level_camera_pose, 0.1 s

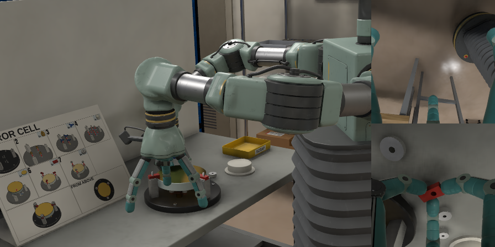R -80 628 1654, 0 100 -1, 77 0 63, 20, tips 0 -18 132, 18 10 132, -14 8 132. L -65 434 1009, 0 100 0, -2 0 100, 142, tips 0 82 147, 71 -41 147, -71 -41 147. Base. Camera 647, -2 27 96, 100 6 0
R480657663500600499577500563020t500500500i500500500m500500500 L484609502500600500498500600142t500500500i500500500m500500500 B500500500

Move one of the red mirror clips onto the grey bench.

R480661663500600499577500563005t500502499i499500500m503497498
